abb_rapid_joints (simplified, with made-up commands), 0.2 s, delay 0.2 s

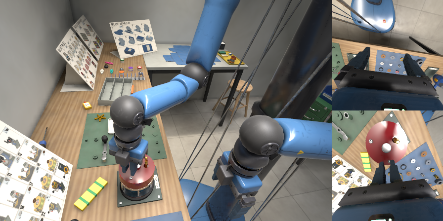R joints -41 12 89 0 -101 -20, 405 66 160, 0 -1 -100, -87 49 -1, 17. L joints -10 -47 141 0 -94 10, 159 202 192, 0 0 -100, 0 100 0, 94. Torso joints 845. Base. Camera 407 399 645, -22 -76 -61, -97 21 9
T_ROB_R: MoveAbsJ [-41.1,12.0,89.0,-0.4,-101.2,-19.5], v10, fine, tool0;
T_ROB_R: g_MoveTo 16.7;
T_ROB_L: MoveAbsJ [-10.1,-46.8,140.7,0.0,-93.9,10.1], v10, fine, tool0;
T_ROB_L: g_MoveTo 94.0;
Set_torso [845.1];
Set_base [0.0,0.0,0.0];

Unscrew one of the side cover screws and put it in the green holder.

T_ROB_R: MoveAbsJ [-41.8,12.4,86.1,0.0,-98.3,-15.4], v60, fine, tool0;
T_ROB_L: MoveAbsJ [-9.7,-46.8,140.7,0.0,-93.9,9.6], v10, fine, tool0;
Set_base [-0.1,0.0,0.0];
